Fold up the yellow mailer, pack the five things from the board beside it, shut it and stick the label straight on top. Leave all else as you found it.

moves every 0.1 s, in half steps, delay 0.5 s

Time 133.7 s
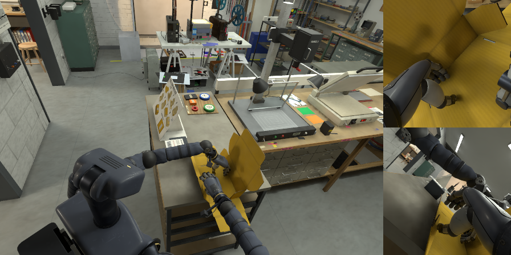C539 R537730420485575564460436565049t515515624i521579625m504579625r488580622l473582610e578688302 L562743450500600500400500501044t515483625i521424625m504423625r488423622l473421610e461705436

R544486489494520512500t500499501 Li500499500
R546490483494524512500
R544492479494528514500
R537498475496530514500
R533500473498530512500
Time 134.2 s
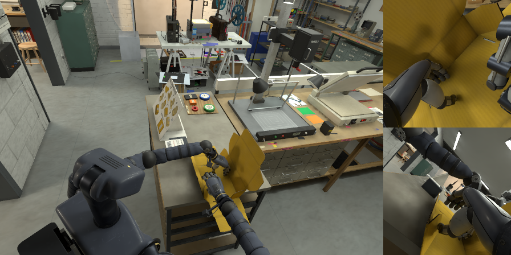C539 R541728419485575564466435568049t516515624i521579625m504579625r488580622l473582610e578687299 L562743450500600500400500501044t515483624i521424625m504423625r488423622l473421610e461705436

R533500465502524506500 Lm500501500
R533496457506514504500
R531494447510500500500
R531494441512490496500t500501500r500499500l500499500
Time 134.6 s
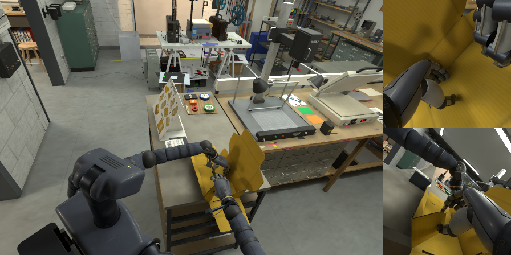C539 R550726415490577564488436576050t515514625i521579625m504579625r488580622l473582610e576694289 L562743450500600500400500501044t515483624i521424625m504423625r488423622l473421610e461705436

R531502439514488498500t500507499i500497500m500498500
R531508439516490500500t500504500m500497500r500497500l500498500
R531516437516492502500t500509499i500495500l500497500
R531520437516492504500t501519496i500489498m500494499r500496500l500495500
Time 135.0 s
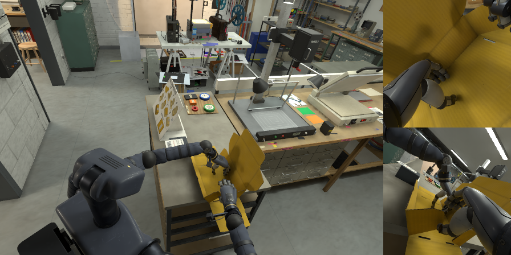C539 R558725405495574567498432574050t515514625i521579625m504579625r488580622l473582610e572699277 L562743450500600500400500501043t515483624i521424625m504424625r488423622l473421610e461705436

R531522437516492504500t500502500i500498500m500499500
R531520437516492504500t500509498i500494499m500495499r500496500l500496500
R529520437516492504500t499492502i500501501m500498501l500498500
R525522439516492504500t500502500i500498500m500499500r500496500l500496500 Li500499501
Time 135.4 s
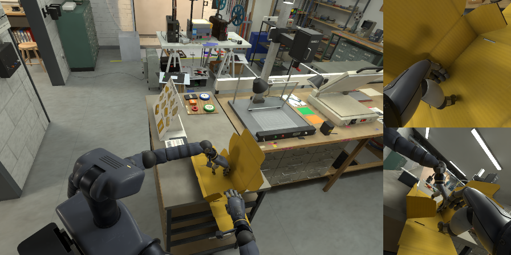C539 R564726392490566575491424565041t516520624i521576625m504576625r488577622l473579610e568694264 L562743450500600500400500501043t515483624i521424625m504424625r488423622l473421610e461705436

R523524443516492504500t499495502i500500501m500498501l500498500
R523528447518492504500t500505499i500497499m500498499l500498500
R519542454524494505500t501515496i500492498m500495499
R515556462528498507500t500497500i500501500m500499500
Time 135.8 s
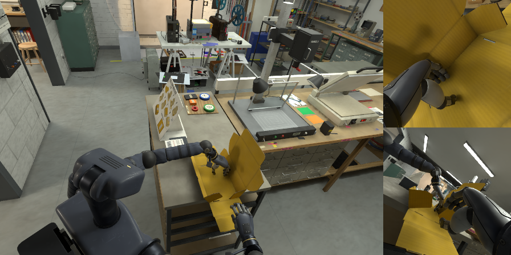C539 R570730378484555582490417554026t516529623i521569625m504571625r488573622l473574610e565691258 L562743450500600500400500501043t515483624i521424625m504424625r488423622l473421610e461705436

R509564470530500507500 Lt500502500
R505566478530500507500 Lt500501500i500499500
R502564490522500507500
R498558502514500506500
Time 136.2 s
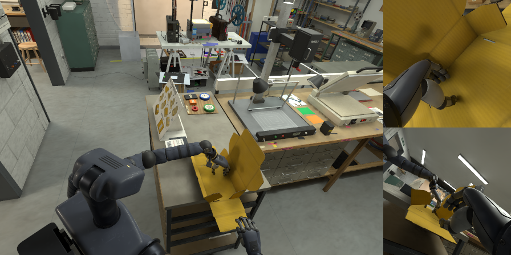C539 R575737365478539589490408538016t516535622i521564624m504568624r488570622l473572610e564693257 L562743450501600500400501501045t515484624i521424626m504424625r488423622l473421610e461705436

R498546510508500502500
R498534512504500500500 Lt500500501
R500518508 Li500499499
R500508504 Lt500499500
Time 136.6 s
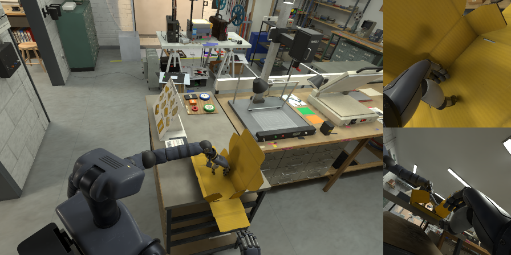C539 R576748360477522595495402521030t515525624i521569625m504569625r488570622l473572610e564707264 L562743450501600500400501501045t515484624i521424626m504424625r488423622l473421610e461705436

hold
Li500501500
R500500504
R498498510 Lm500499500
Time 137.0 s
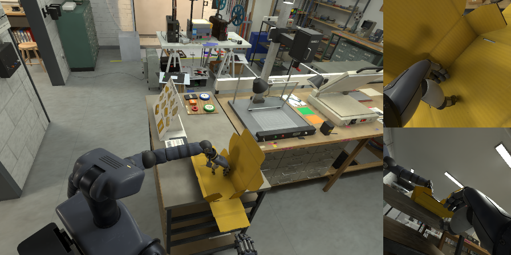C539 R576755362477517596496402517030t515524624i521569625m504569625r488570622l473572610e563715269 L562743450500600500400500501045t515484625i521423626m504424625r488423622l473421610e461705436

R496496518 Lt500499500
R497496526
R495494532e508502518
R493492536 Li500500501m500500501
R493486538 Lt500498501
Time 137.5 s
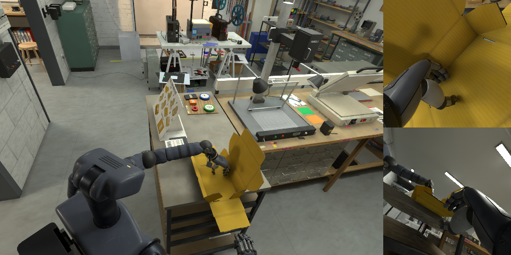C539 R576755363477518596496402517030t515524624i521569625m504569625r488570622l473572610e563715269 L562743450500600500400500501044t515484624i521424625m504424625r488423622l473421610e461705436

R491480538
R487476542m500503501 L498512500t501498500
R483474550498498500500m500505502 Lt503498500m500499500
R483474550m500503502 L496512506t504498500
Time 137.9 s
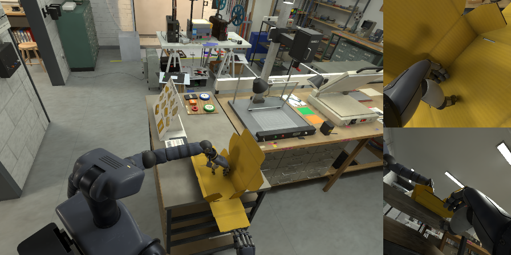C539 R575754369477518596496402517029t515524624i521569625m504568625r488570622l473572610e564715272 L562743450500600500400500501044t515484624i521424625m504424625r488423622l473421610e461705436

R487474544 Lt504498500
R493476538 L498512502
R493482538 L500512500
R491486542 L500512500i500500499
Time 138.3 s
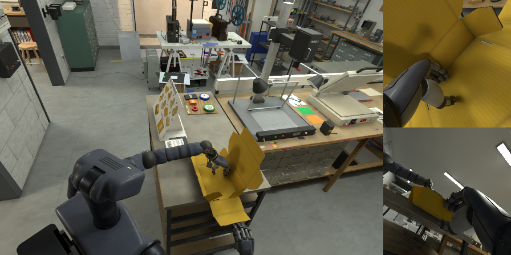C539 R573749375477516596496401516031t515524624i521569625m504570625r488570622l473572610e565715273 L562743449500600500400500501044t513483625i521424626m504424626r488423622l473421610e461705436

R491490542
R491492542 Lt502500499
R491488540
R489484536498500500500m501501500
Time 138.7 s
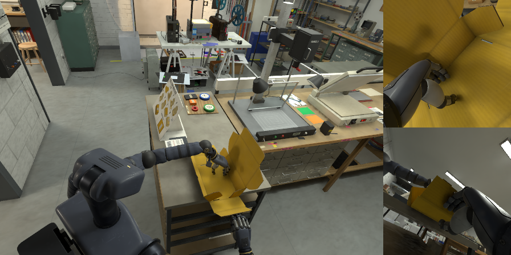C539 R570744384477517596496401517030t515524624i521569625m504570626r488570622l473572610e566715276 L561743450500600500400500501043t515482625i521424626m504423626r488423622l473421610e461705436

R489482534496500500500
R493480534492500498500m501500500 Lt502499501i500500501
R495484530490500496500 Lm501500500
R497488522488500496500
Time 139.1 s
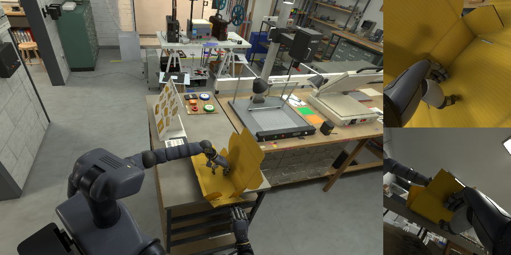C539 R569741393477517596496401516030t515524624i521569625m504570626r488570622l473572610e566717280 L562743450500600500400500501044t515483624i521424625m504424625r488423622l473421610e461705436

R498492516486500498500m499501501
R498494512488500498500i500501501 Lt501500500m499500500
R500498508
hold
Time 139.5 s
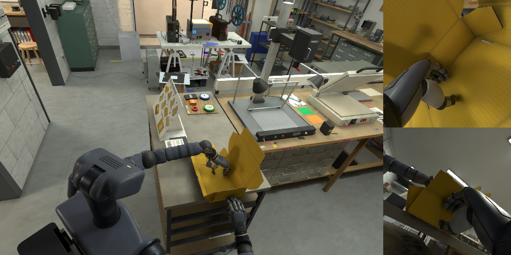C539 R566737400477523595494403522030t515524624i521569625m505569625r488570622l473572610e567716282 L562743450501600500400501501043t515482624i521424626m504424625r488423622l473421610e461705436

Rm500501500
Ri500502500 Lt501500500
hold
R500500504496500500500m500500499
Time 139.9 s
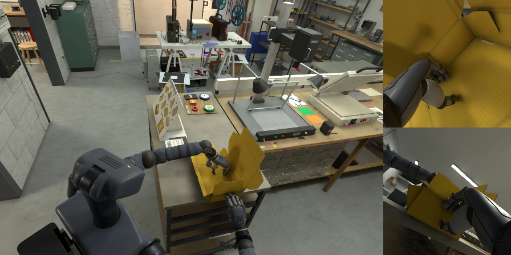C539 R566736402477529593493404528030t515524624i521568625m504569626r488570622l473572610e569713282 L562743450501600500400501501043t515482624i521424626m504424625r488423622l473421610e461705436

R502500508494500498500i500503500 Lt501501500
R502500510492500498500 Li500499499
R500498512490500496500
R500496512486500496500i499502501 Li501499500
R500496514486500496500 Lt501501501
R500496514486500496500 Li500501500m501500500
